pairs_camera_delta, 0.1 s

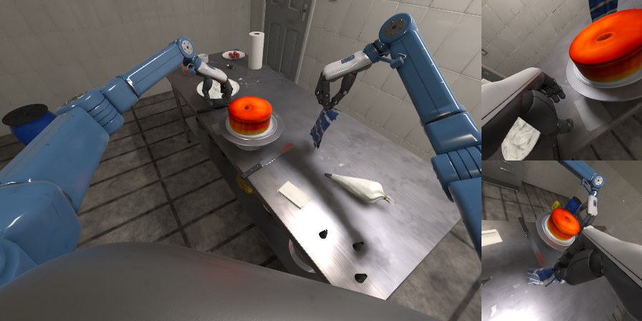R 345 -222 757, 1 67 74, -96 -20 19, 0, tips 19 55 178, 29 69 177, 6 72 178, -18 70 173, -39 73 155. L -113 -299 960, 1 67 75, -91 30 -27, 60, tips 21 -26 177, 30 -107 178, 6 -107 178, -18 -108 172, -39 -110 155. Camera 652, 0 -66 -75

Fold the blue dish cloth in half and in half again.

R: position x=-7 y=-2 z=+2 rotation rx=+0.4 ry=-0.3 rz=+0.3 thumb thumb_x=+5 thumb_y=+30 thumb_z=-11 index index_x=-1 index_y=-12 index_z=-5 middle middle_x=+1 middle_y=-7 middle_z=-3 ring ring_x=+0 ring_y=+0 ring_z=+0 little little_x=+0 little_y=+1 little_z=+0 | L: position x=+0 y=+0 z=+0 grip=+1 thumb thumb_x=+0 thumb_y=+0 thumb_z=+0 index index_x=+0 index_y=+0 index_z=+0 middle middle_x=+0 middle_y=+0 middle_z=+0 little little_x=+0 little_y=+0 little_z=+0
